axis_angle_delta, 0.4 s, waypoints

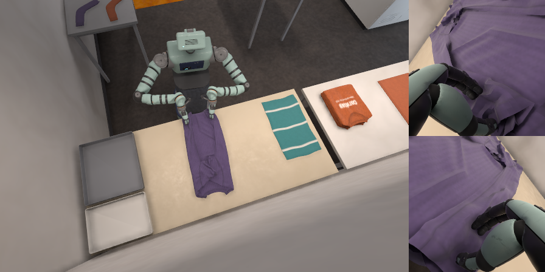R 510 -110 15, 1 0 -100, 99 13 1, 39, tips 13 15 105, 18 66 105, 3 67 105. L 497 91 16, 0 0 -100, -100 9 0, 40, tips 12 -13 104, 18 -65 105, 3 -66 105. Base. Camera 1168 -118 1430, -33 8 -94, 18 98 3

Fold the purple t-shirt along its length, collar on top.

right position: 0.0 0.0 -0.3; rotation: -0.47 0.61 0.64 0.4; gripper: 1.4; thumb: 0.1 1.5 -0.2; index: 0.0 -1.2 -0.1; middle: 0.0 -0.8 -0.2
left position: 0.1 0.0 -0.4; rotation: -0.02 -0.25 -0.97 0.3; gripper: 0.8; thumb: 0.2 -1.9 -0.3; index: -0.1 1.3 -0.2; middle: 0.0 0.9 -0.1
base: -0.1 0.0 0.0
